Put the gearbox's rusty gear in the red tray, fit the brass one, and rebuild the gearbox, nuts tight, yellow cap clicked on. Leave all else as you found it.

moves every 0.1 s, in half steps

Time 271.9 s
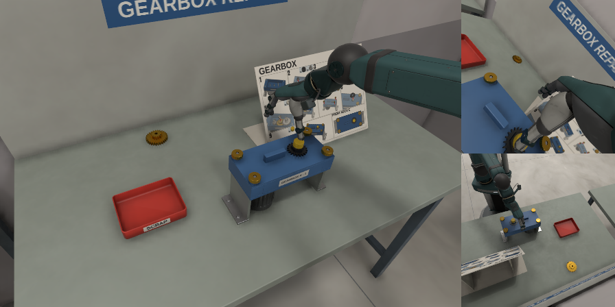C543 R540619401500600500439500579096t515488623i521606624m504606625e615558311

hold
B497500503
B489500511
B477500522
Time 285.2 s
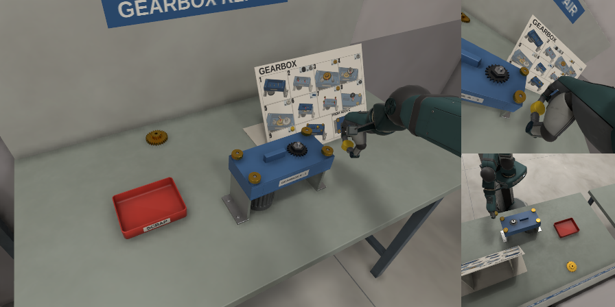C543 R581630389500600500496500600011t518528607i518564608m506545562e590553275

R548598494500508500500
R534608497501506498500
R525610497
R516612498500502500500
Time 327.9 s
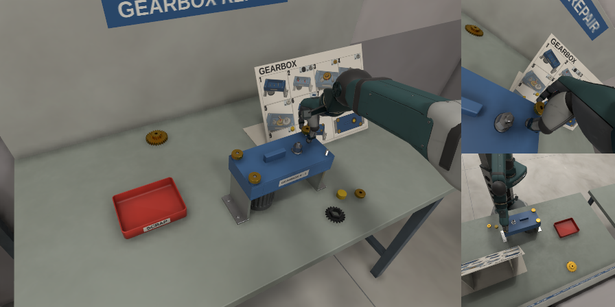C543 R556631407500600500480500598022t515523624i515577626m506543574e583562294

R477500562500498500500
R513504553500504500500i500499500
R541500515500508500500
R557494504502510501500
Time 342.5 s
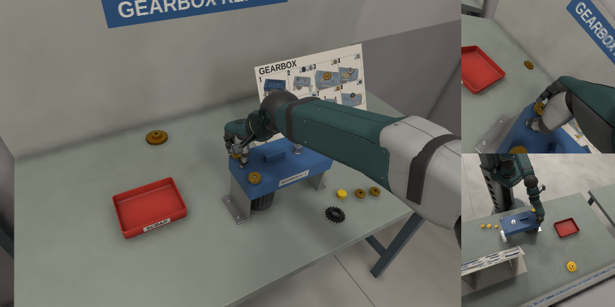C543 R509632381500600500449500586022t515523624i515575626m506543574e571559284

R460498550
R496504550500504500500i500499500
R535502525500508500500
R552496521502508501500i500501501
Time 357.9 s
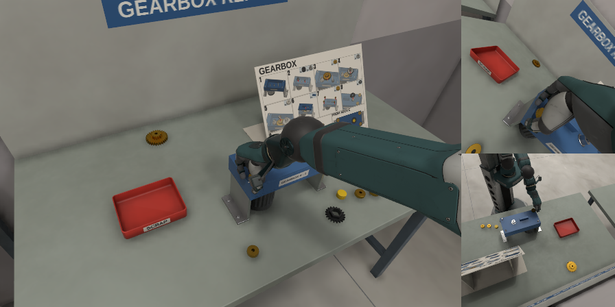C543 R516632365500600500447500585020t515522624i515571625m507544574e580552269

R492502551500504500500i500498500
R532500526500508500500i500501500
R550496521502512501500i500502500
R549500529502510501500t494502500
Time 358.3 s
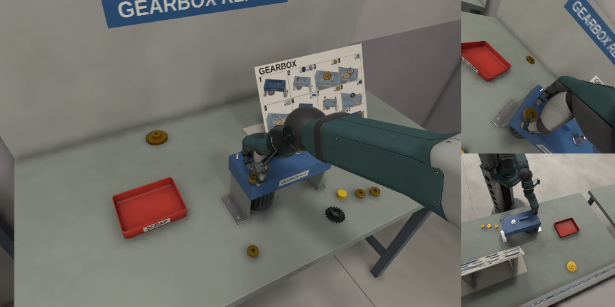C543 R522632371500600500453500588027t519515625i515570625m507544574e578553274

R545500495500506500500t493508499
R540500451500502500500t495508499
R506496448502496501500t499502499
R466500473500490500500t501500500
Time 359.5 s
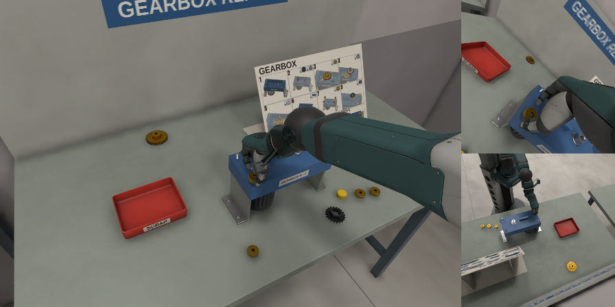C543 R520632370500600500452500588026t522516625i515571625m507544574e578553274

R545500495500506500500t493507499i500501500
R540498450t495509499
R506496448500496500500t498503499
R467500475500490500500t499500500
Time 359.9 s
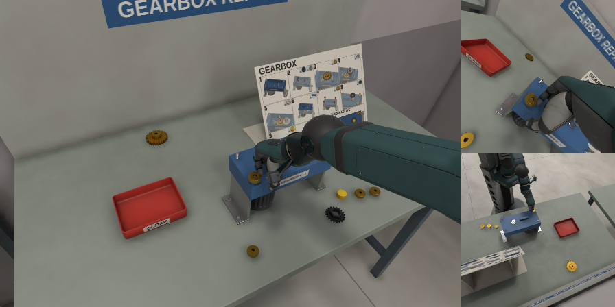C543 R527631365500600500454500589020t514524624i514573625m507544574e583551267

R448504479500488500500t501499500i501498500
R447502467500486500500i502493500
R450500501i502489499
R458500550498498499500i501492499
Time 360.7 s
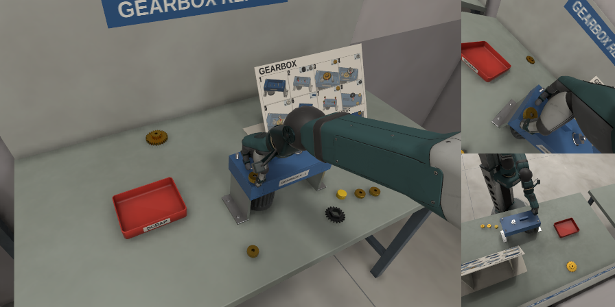C543 R522632371500600500453500588028t520515625i516571625m507544574e578553274

R545500495t493507499
R540498450t495509499
R507496447500496500500t498503500
R466500473500490500500t500501500
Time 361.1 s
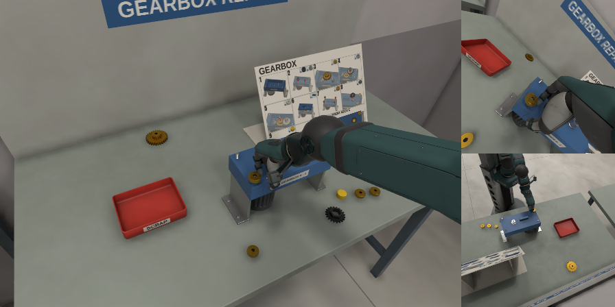C543 R526632365500600501453499588021t514523624i514575625m507544574e583551267

R448504479498488499500t501499500
R447502467498488499500t501499500i502493500
R449500503500492500500i502489500
R458500550i501492500
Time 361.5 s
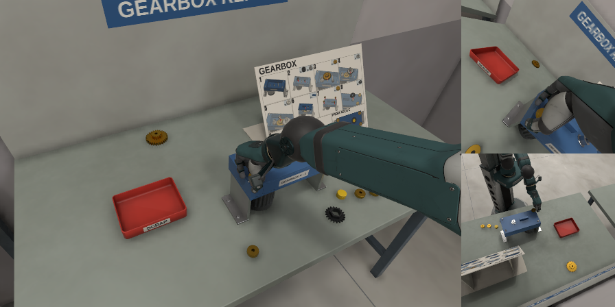C543 R517632363500600501447499585020t515522624i515572625m507544574e580552269

R494502552498504499500i500499500
R532500526500510500500
R549496522502512501500i499502500
R549500529502510501500t494502500
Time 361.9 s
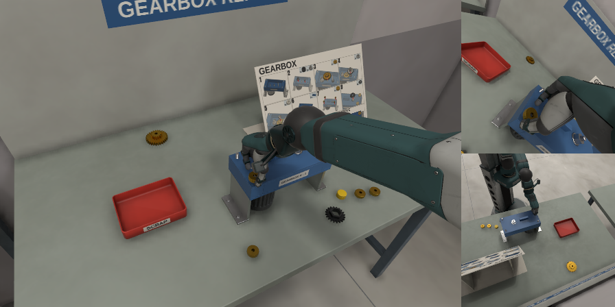C543 R521632371500600500453500588028t520514625i515571625m507544574e578553274

R545502495500506500500t493508499i500501500
R540500450t495510499
R506496448500496500500t498503500
R468500472500490500500t501500500
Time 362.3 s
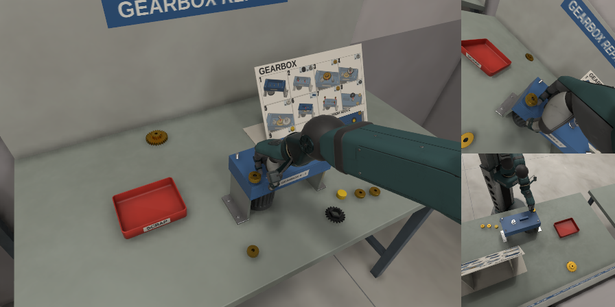C543 R526632365500600500453500588021t514524624i514575626m507544574e582551267

R451504478500488500500
R451502460500488500500t501499500i502493500
R469500465498490499500i503488499
Ri502488499
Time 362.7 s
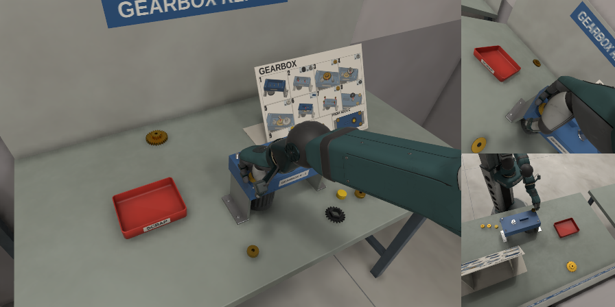C543 R519632360500600500447500585020t515522624i516570625m507544574e581551266

R496500498i500498500
R498500499500500500500i499502500
R496498505
R478500537
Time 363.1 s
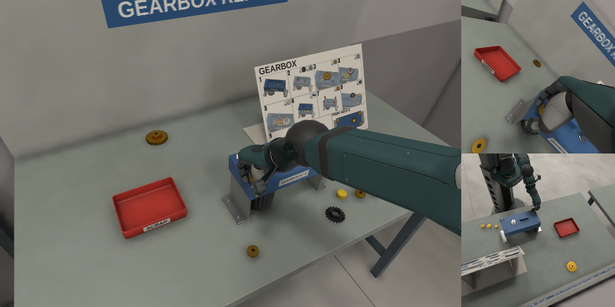C543 R518632361500600500447500585020t515522624i515571625m507544574e581551267

R468500562500502500500
R496502552500506500500
R535500525502510501500
R551496523502510501500
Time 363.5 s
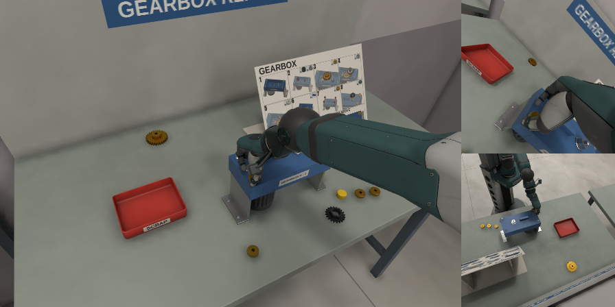C543 R519632369500600500451500587024t522519625i515571625m507544574e578553273

R548500531500510500500
R545500495500506500500t493507499
R540498450t495509499
R507496447502496501500t499503500
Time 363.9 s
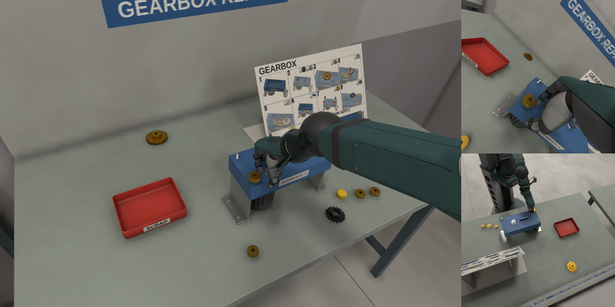C543 R527631365500600500454500589020t514523624i515571625m507544574e582551269

R468500474500490500500t501500500
R449504477498488499500
R445502466498488499500i502493500
R450500501500492500500i503489499
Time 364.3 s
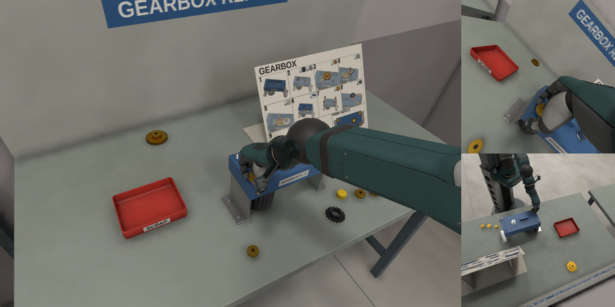C543 R518631361500600500448500585021t515523624i515573626m507544574e581551267

R458500550i501492499
R492504551498504499500i500499500
R532500526500510500500
R549496522502510501500i500502500
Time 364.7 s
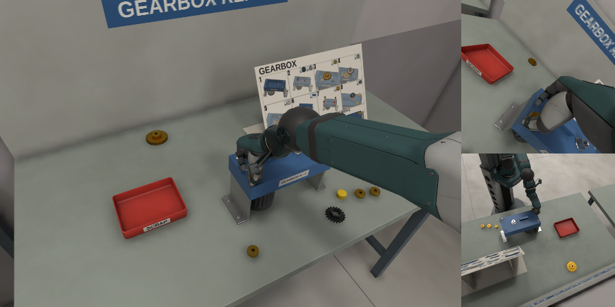C543 R519632369500600500451500587024t523519625i515570625m507544574e578553274

R549498529502510501500t494501500
R545498495t493507499
R540498450500502500500t494509499
R506496448500496500500t498503499
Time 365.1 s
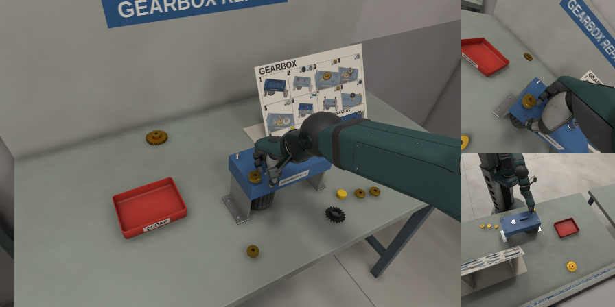C543 R527631365500600500454499589020t514523624i515572625m507544574e582551268

R468500474500490500500
R449502477498488499500t502499500i501497500
R447500467498488499500i502493500
R449500503500492500500i503488500
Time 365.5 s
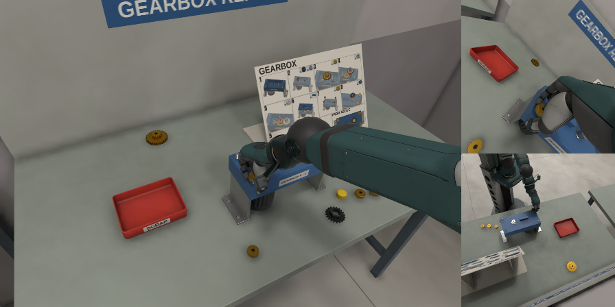C543 R519631362500600500448500586023t515523624i515576626m507544574e581551267

R455502551i501491499
R492504551498504499500i500499500
R534500527500510500500i499502500
R551496523502512501500t498501500
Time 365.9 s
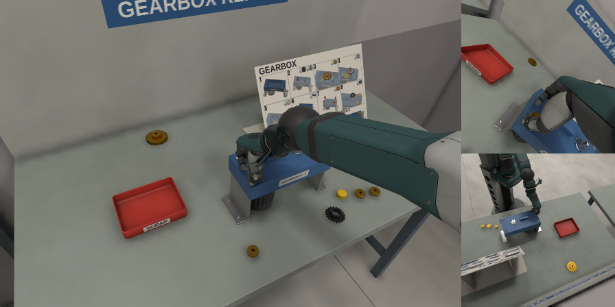C543 R517632369500600499450501587021t523521624i516570625m507544574e578553274

R548498531502510501500t494501500
R547500496500506500500t493507500
R542500450t494510499
R506498448502496501500t497504500
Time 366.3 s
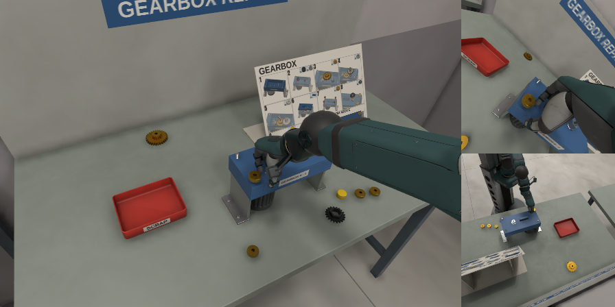C543 R527631366500600500454500589020t514523624i515571625m507544574e582551269

R466500473500490500500t500501500
R451504478498488499500t501499500
R448502468499488497500t501499500i502494500
R450500501500492500500i503490499
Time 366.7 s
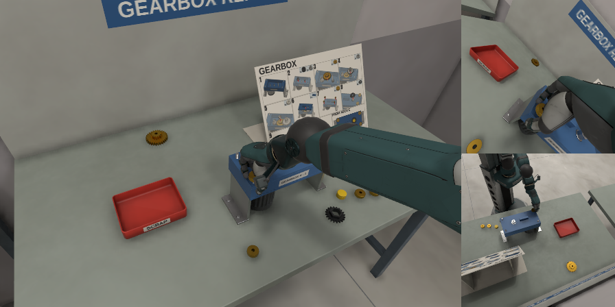C543 R518631362500600500447500585021t515522625i515574626m507544574e581551267

R456500549i501491499
R492502551498504499500i500499500
R534500527500508500500
R551498523502512501500
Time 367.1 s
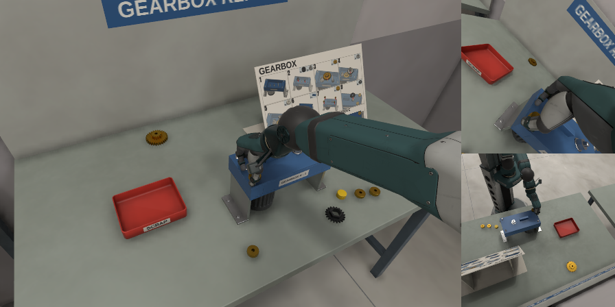C543 R519631370500600500451500587024t523518625i515571626m507544574e578553274

R551500530502510501500t494502500
R545500495500506500500t493508499
R538500449t495509499
R506496448502496501500t498502499
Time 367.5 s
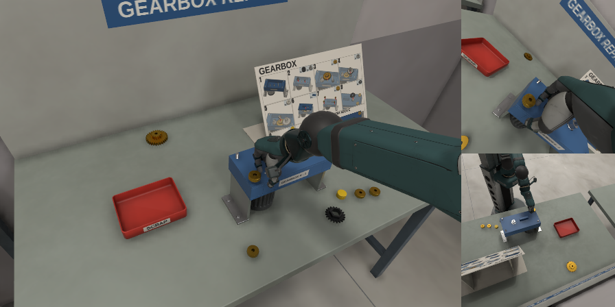C543 R527631366500600500454500589019t514523624i515571626m507544574e582551269

R468500474500490500500
R451502478498488499500t501499500
R451500467498488499500i502493499
R455500503i502490499
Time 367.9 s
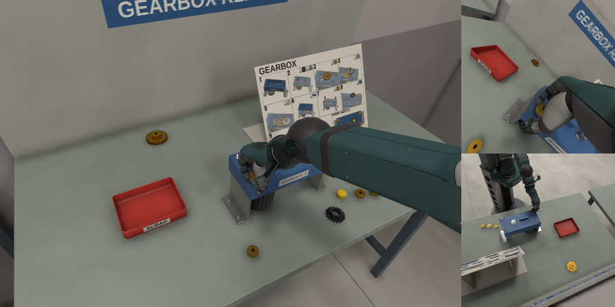C543 R519631362500600500448500585022t515523624i515575626m507544574e581551267

R459500552
R491502553500504500500i499499500
R532500526500508500500i499501500
R550496521502510501500i499502500
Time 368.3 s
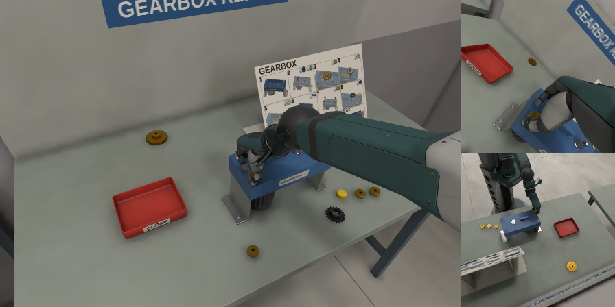C543 R517631369500600500450501586023t522519625i515570625m507544574e578553274

R545500534502510501500
R528500510t495508499
R514500476t498504499i500503500
R496496464500496500500t500499500
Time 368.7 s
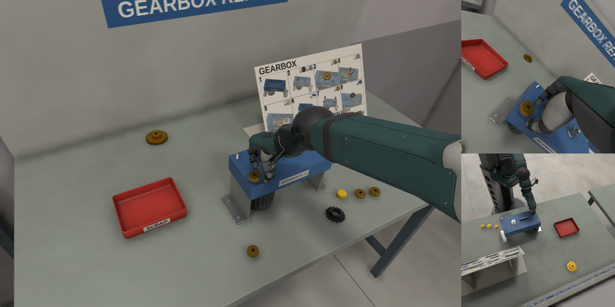C543 R524631369500600500453500588022t513522624i515573625m507544574e580552272

R478498474500494500500t501497500
R481500488500494500500t502498500
R492500494
hold
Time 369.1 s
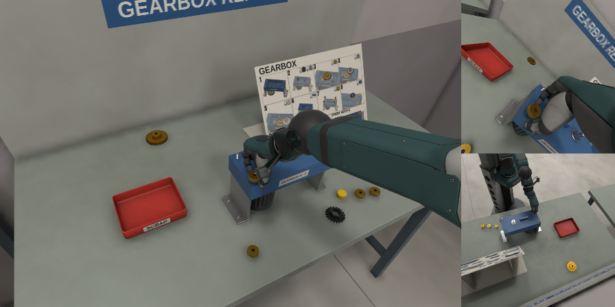C543 R521631367500600500450500587024t515520624i515574625m507544574e580552270

Rt500505500i500495500
hold
Ri500495500
Rt500504500i500495500
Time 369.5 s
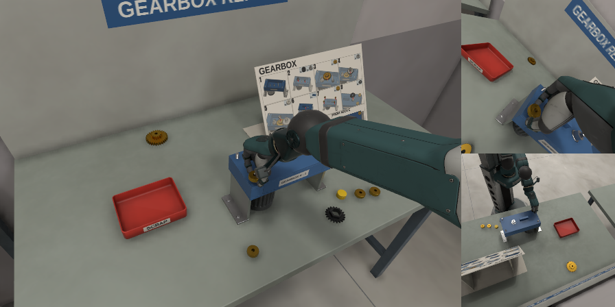C543 R521631367500600500451500587017t515524624i515569625m507544574e580552270

Ri500495500
Rt500504500i500499500
Rt500504500i500501500
Rt500502500i500495499
Rt500505499i501490498m500500498
Rt500506498i501489497m500500497
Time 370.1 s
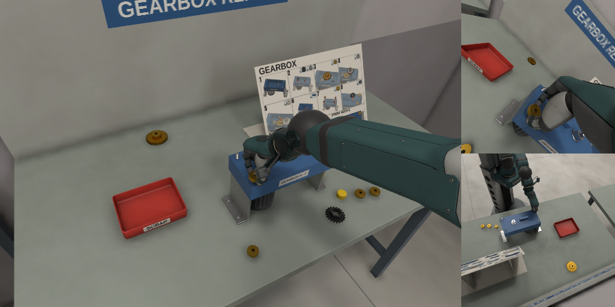C543 R521631367500600500451500587013t515527624i515567626m507544573e580552270

Rt501507498i502489498m500500497
Rm500500497
Ri501491498m500500497
Rm500500497
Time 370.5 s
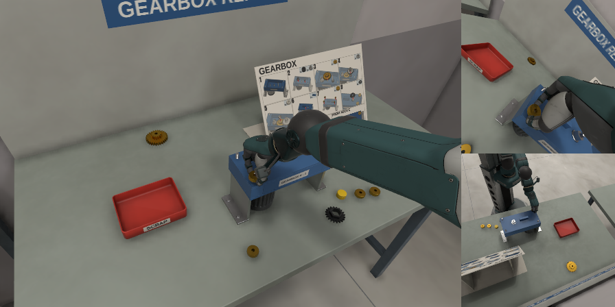C543 R521631367500600500451500587013t515527624i515567626m507544569e580552270

hold
Rm500500497
R500496500
R500494500m500500497
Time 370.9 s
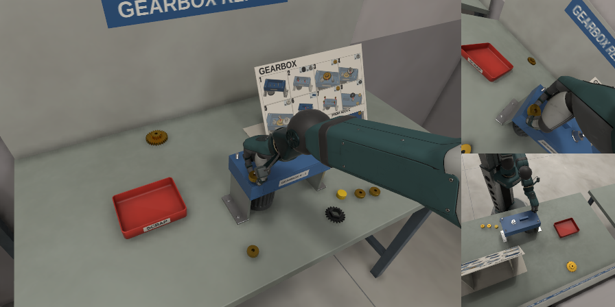C543 R521631367500600500451500587013t515527624i515567626m507544565e580552270

hold
R501494498m500501498
R500482500
R502472496
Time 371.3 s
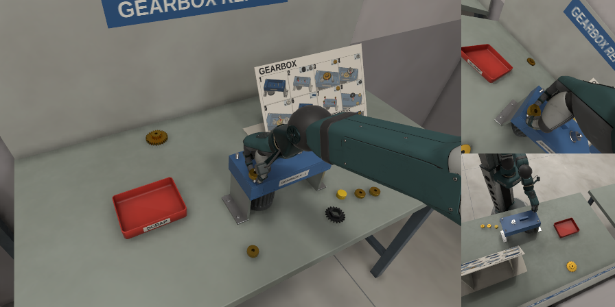C543 R521628367500600500451500587014t516527624i515566625m507545563e580552270

R510472487
R518480473
R531504452
R539528436
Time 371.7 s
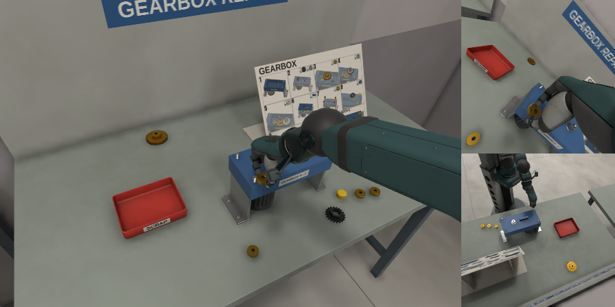C543 R526627359500600501451499587014t516527624i515566625m507545563e584550263

R539556436498502499500
R533578447
R522594462
R515600474
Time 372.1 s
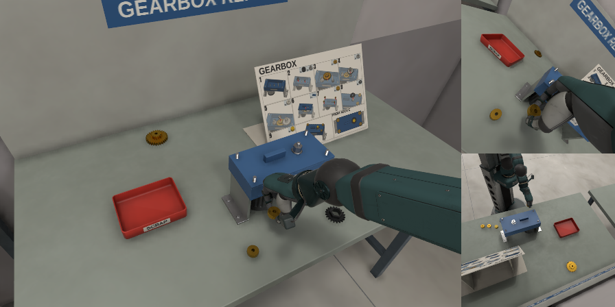C543 R532644349500600500451500587014t516527624i515566625m507545563e587549257

R509604484t500508498
R506602492
R503586497
R501566498
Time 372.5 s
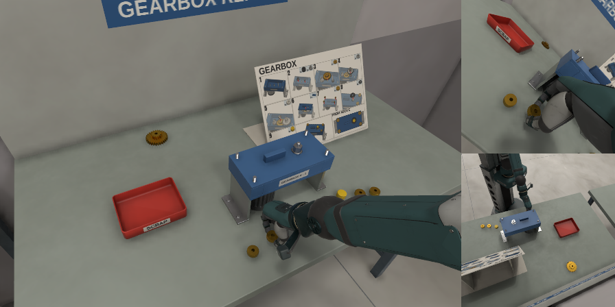C543 R533663347500600499451501587014t515527624i515566625m507545563e582551267

R500546500
R500530500t500506499i501493499
R500514500t500502500i500498500
R500504500t500499500i500501500
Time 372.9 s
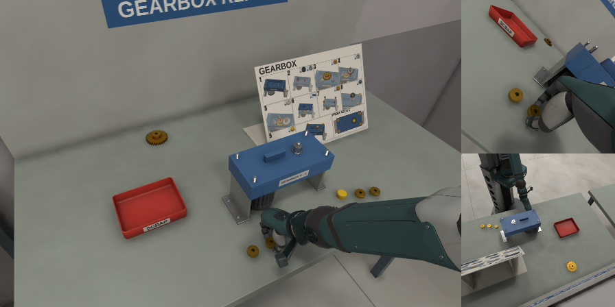C543 R533670347500600500451500587015t515526624i515567626m507545563e579553272

Rt500497500i500503500
Rt500495500i500505500
Rt500493500i500507500m500499505
Rt500496500m500500506
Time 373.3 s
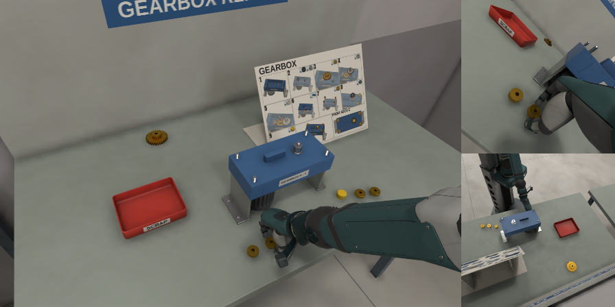C543 R533670347500600500451500587024t515520624i515573626m507544566e579553272

Ri500502500m499500506
Rm499500506
Rm500499505
hold
